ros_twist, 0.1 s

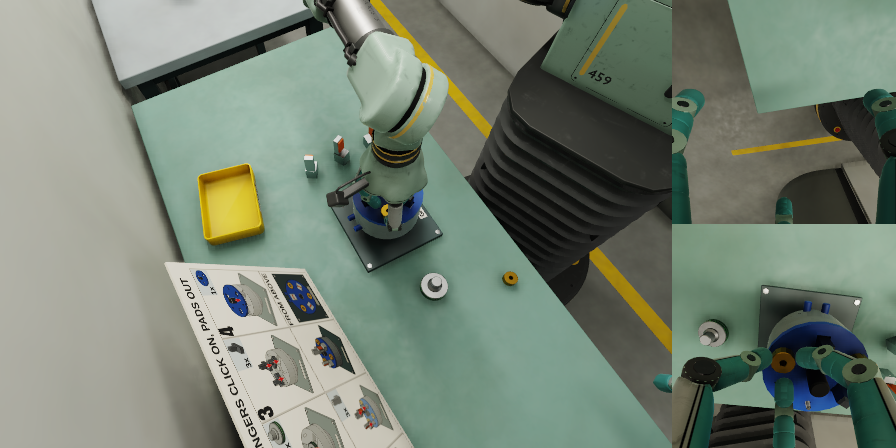R 484 -162 140, 0 0 -100, -69 -73 0, 25, tips 0 -21 146, 18 10 147, -18 10 146. L 487 304 217, 0 0 -100, 0 -100 0, 142, tips 0 82 147, 71 -41 147, -71 -41 147. Base. Camera 731 3 689, -28 -34 -90, -68 73 -6

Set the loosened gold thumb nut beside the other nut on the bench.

right_twist: {linear: {x: 0.000, y: 0.000, z: 0.000}, angular: {x: 0.00, y: 0.00, z: -1.86}}
right_gripper: {position: 0.025}
right_thumb: {thumb_x: 0.000, thumb_y: 0.000, thumb_z: 0.000}
right_index: {index_x: 0.011, index_y: 0.003, index_z: 0.004}
right_middle: {middle_x: -0.011, middle_y: 0.007, middle_z: -0.001}
left_twist: {linear: {x: 0.000, y: 0.000, z: 0.000}, angular: {x: 0.00, y: 0.00, z: 0.00}}
left_gripper: {position: 0.142}
left_thumb: {thumb_x: 0.000, thumb_y: 0.000, thumb_z: 0.000}
left_index: {index_x: 0.000, index_y: 0.000, index_z: 0.000}
left_middle: {middle_x: 0.000, middle_y: 0.000, middle_z: 0.000}
cmd_vel: {linear: {x: 0.000, y: 0.000}, angular: {z: 0.00}}
